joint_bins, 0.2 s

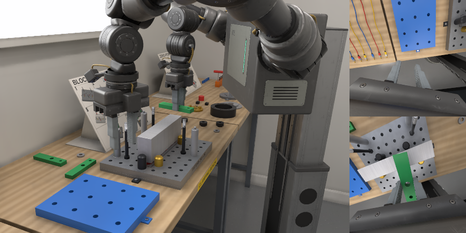R joints 114 4 -102 141 -65 7 82, 306 -72 200, 1 -1 -100, -58 -81 0, 30. L joints 125 45 -124 117 -72 18 -73, 471 331 242, 0 0 -100, -77 -64 0, 36. Torso joints 805. Base. Camera 424 982 514, -9 -94 -32, -100 9 3

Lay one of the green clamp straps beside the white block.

125 114 130 126 127 124 122 39 128 127 128 128 128 128 128 83 128 128 128 128
